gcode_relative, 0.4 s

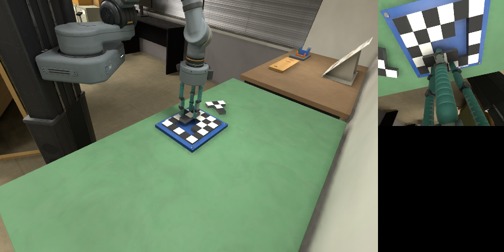R 457 -21 47, 0 0 -100, -16 -99 0, 45. Base. Camera 441 -696 478, 3 80 -60, 99 4 9

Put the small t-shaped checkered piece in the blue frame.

G91 G1 X0.3 Y0.2 Z-7.0 A0.0 B0.0 C0.0 S39.4
